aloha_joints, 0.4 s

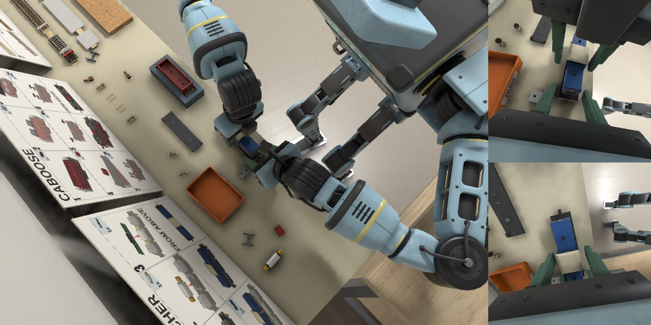R joints 132 15 -94 98 -82 87 -16, 475 -10 38, 1 0 -100, -99 -15 -1, 55. L joints 113 49 -87 120 94 -45 -15, 465 53 22, 10 -72 -69, -99 -15 1, 49. Torso joints 331. Camera 681 310 888, -19 -28 -94, -83 56 1
[1.979, 0.854, -1.511, 2.098, 1.649, -0.777, -0.256, 0.44, 2.302, 0.263, -1.645, 1.708, -1.423, 1.521, -0.282, 0.50, 0.331]

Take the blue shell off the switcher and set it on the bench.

[1.978, 0.854, -1.512, 2.098, 1.646, -0.776, -0.255, 0.08, 2.302, 0.263, -1.645, 1.708, -1.424, 1.520, -0.281, 0.14, 0.331]
